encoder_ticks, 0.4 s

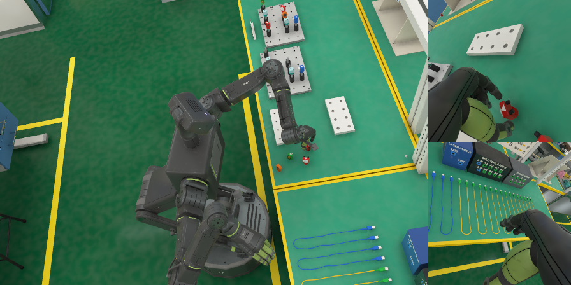R joints 144 81 -87 116 -88 115 -131, 318 -403 331, 0 0 -100, 94 -34 0, 96, tips 15 -12 123, 21 106 124, 4 106 125, -13 107 122, -28 104 102. L joints 106 31 -113 111 72 -100 138, 464 184 43, 0 0 -100, -50 -86 0, 25, tips 15 -19 124, 15 -74 125, 6 -44 74, -10 -40 66, -21 -39 60. Torso joints 280. Camera 519 -871 1750, -24 51 -83, 97 15 -19
3687,2974,1063,3367,1046,3356,557,96,15,-12,123,21,106,124,4,106,125,-13,107,122,-28,104,102,3249,2405,767,3315,2872,914,3615,25,15,-19,124,15,-74,125,6,-44,74,-10,-40,66,-21,-39,60,280

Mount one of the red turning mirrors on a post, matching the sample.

3687,2974,1063,3367,1046,3356,556,96,15,-12,123,21,106,124,4,106,125,-13,107,122,-28,104,102,3232,2402,760,3313,2856,922,3625,25,15,-19,124,15,-74,125,6,-44,74,-10,-40,66,-21,-39,60,280
